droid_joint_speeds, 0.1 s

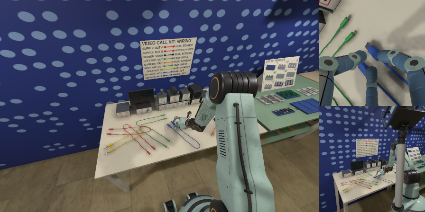R joints 19 41 119 -55 -40 -164, 530 -63 36, 65 30 -70, -63 -29 -72, 20, tips 0 -18 147, 16 9 147, -16 9 147. Torso joints 277. Base. Head -14 44. Camera 52 190 731, 70 -17 -69, -24 -97 0

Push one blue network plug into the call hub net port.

[0.00, 0.15, -0.05, 0.11, -0.06, -0.13, 0.86, 0.000, 0.000, 0.000, 0.000, 0.000, 0.000, 0.000, 0.000, 0.000, 0.000, 0.000, 0.000, 0.00, 0.00, 0.00]
